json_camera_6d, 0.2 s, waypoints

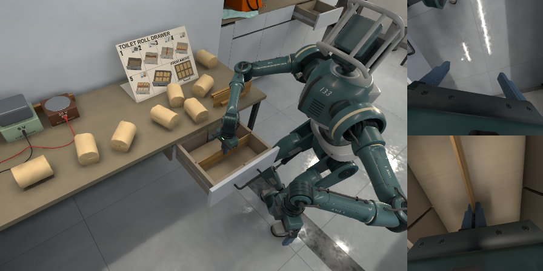R 102 78 1319, -6 68 73, -61 -60 52, 4. L 262 309 911, -7 69 72, 13 72 -68, 110. Base. Camera 1727, 7 -69 -72
{"right": {"position": [0.102, 0.078, 1.319], "rotation": [-0.792, 0.407, -0.455, -0.607, -0.604, 0.516], "gripper": 0.004}, "left": {"position": [0.262, 0.309, 0.911], "rotation": [0.989, -0.048, 0.141, 0.132, 0.725, -0.676], "gripper": 0.110}, "base": [0.000, 0.000, 0.000]}

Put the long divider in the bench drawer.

{"right": {"position": [0.102, 0.082, 1.323], "rotation": [-0.793, 0.405, -0.454, -0.605, -0.605, 0.517], "gripper": 0.000}, "left": {"position": [0.262, 0.309, 0.911], "rotation": [0.989, -0.049, 0.141, 0.132, 0.725, -0.676], "gripper": 0.110}, "base": [0.000, 0.000, 0.000]}
